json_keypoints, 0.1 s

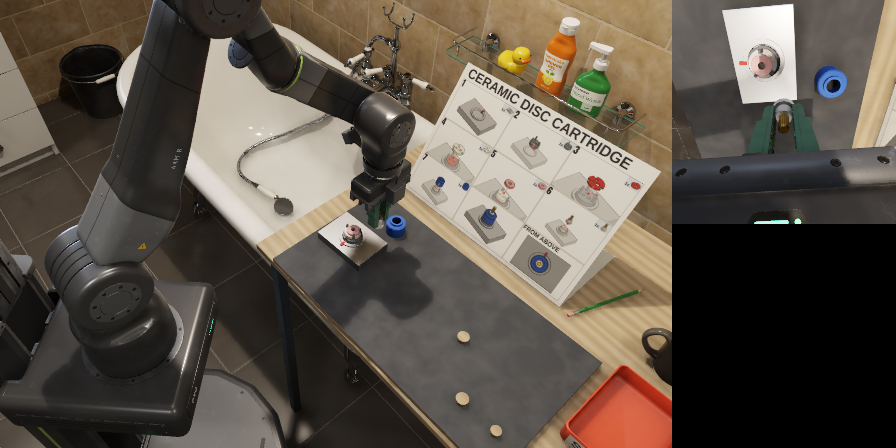R 463 267 111, 0 0 -100, 67 74 0, 17. Base. Camera 428 -449 903, -4 66 -75, 100 7 0
{"arm": {"points": [463.1, 267.4, 231.1, 450.8, 253.5, 111.1, 475.8, 280.8, 111.1]}, "base": [0.0, 0.0, 0.000]}

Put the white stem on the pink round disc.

{"arm": {"points": [430.4, 274.9, 227.3, 418.8, 262.4, 107.4, 441.4, 287.1, 107.3]}}
